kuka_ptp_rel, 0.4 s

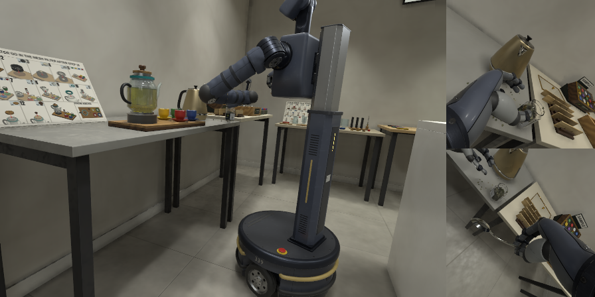R joints 46 92 -24 132 91 -75 8, 398 -338 1048, 2 -20 -98, 85 51 -8, 0, tips 14 42 124, 24 52 125, 6 54 126, -10 43 56, -22 42 51. L joints 53 25 -93 122 153 89 -12, 500 -31 929, 67 -70 -26, -72 -69 0, 48, tips 15 -15 124, 24 -78 125, 7 -78 126, -10 -40 66, -22 -39 60. Torso joints 650. Base. Camera -559 1161 931, 67 -72 -19, -72 -69 7

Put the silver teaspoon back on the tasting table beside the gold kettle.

L: PTP_REL {A1 -2.10, A2 -2.37, A3 -0.78, A4 -6.99, A5 -2.48, A6 -3.72, A7 2.62}
L: GRIP(68.9)
L: SET_thumb({thumb_x -0.1, thumb_y 10.2, thumb_z 0.1})
L: SET_index({index_x 0.0, index_y -10.6, index_z 0.1})
L: SET_middle({middle_x 0.0, middle_y -10.4, middle_z 0.1})
